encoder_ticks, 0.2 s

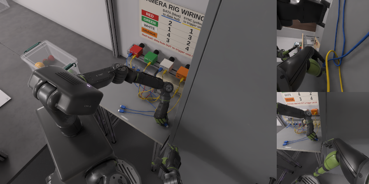R joints 58 82 -94 138 -143 21 -100, 312 -145 136, -14 61 -78, 98 22 0, 96, tips 15 -12 123, 21 106 124, 4 106 125, -13 107 122, -28 104 102. L joints 67 16 -96 50 132 -78 -161, 465 22 13, 10 -57 -81, 98 19 -2, 7, tips 13 -29 124, 16 -57 123, 6 -44 64, -10 -42 57, -22 -41 52. Torso joints 468. Base. Camera 60 -356 1085, 30 50 -81, 85 -53 -1
2703,2977,978,3619,420,2285,910,96,15,-12,123,21,106,124,4,106,125,-13,107,122,-28,104,102,2809,2232,955,2618,3545,1157,221,7,13,-29,124,16,-57,123,6,-44,64,-10,-42,57,-22,-41,52,468,0,0,2048

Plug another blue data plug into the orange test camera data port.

2704,2977,978,3618,422,2284,908,96,15,-12,123,21,106,124,4,106,125,-13,107,122,-28,104,102,2804,2228,953,2613,3545,1155,220,0,16,-47,119,17,-48,120,6,-45,64,-11,-42,57,-21,-41,51,468,0,0,2048
